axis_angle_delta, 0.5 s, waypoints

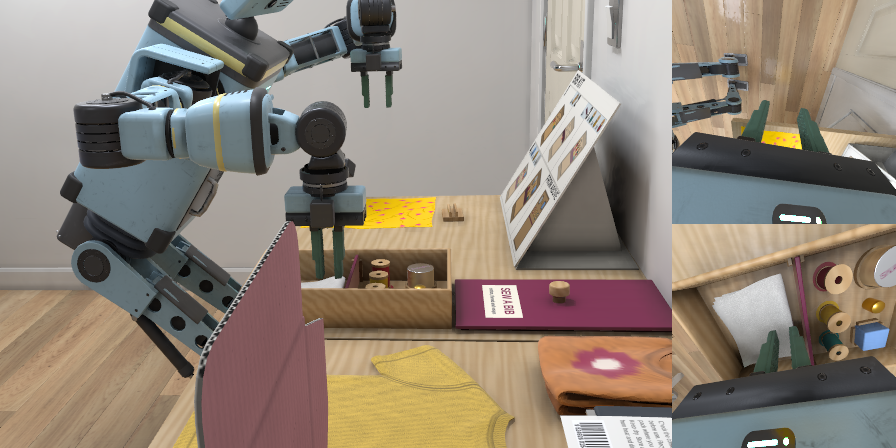R 388 -592 57, 0 0 -100, 100 -2 0, 16. L 414 171 183, 0 0 -100, 99 -11 0, 40. Base. Camera 546 -1693 467, -12 95 -29, 99 11 -5

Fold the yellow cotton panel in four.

right position: -0.3 -0.1 5.1
left position: 0.0 0.0 0.0
